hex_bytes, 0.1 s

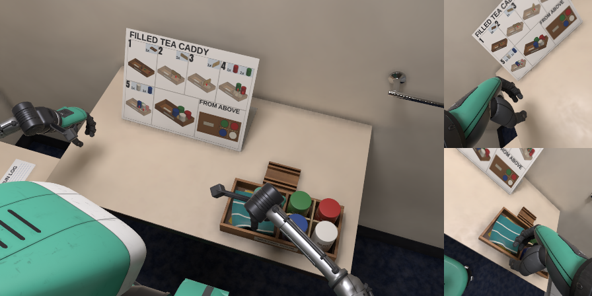R 84 936 428, -7 97 -21, 30 22 93, 26, tips 15 26 125, 24 68 126, 6 67 125, -10 40 66, -21 39 60. L -399 943 689, 0 100 0, -45 0 -89, 26, tips 15 -26 125, 23 -68 126, 6 -68 125, -10 -40 66, -22 -39 60. Base. Camera 1072, 0 82 57, 100 0 0

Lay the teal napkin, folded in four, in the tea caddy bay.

7F37F47E9800800800BAF800800800800800800800800800800800800800800800800800800800800800B98800800800800800800800800800800800800800800800800800800
